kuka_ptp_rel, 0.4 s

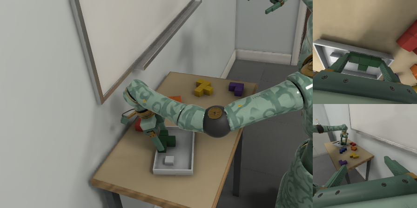R joints 2 51 55 122 -89 93 -78, 428 -377 1017, 60 75 -28, 80 -55 26, 110. L joints 88 40 -65 59 134 -139 -92, 596 355 789, -29 -9 -95, 32 -95 0, 88. Torso joints 174. Base. Camera 147 1124 1600, 41 -69 -59, -90 -43 -11

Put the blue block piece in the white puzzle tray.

L: PTP_REL {A1 -0.06, A2 0.05, A3 -0.01, A4 0.04, A5 0.04, A6 0.01, A7 0.02}
L: GRIP(101.2)
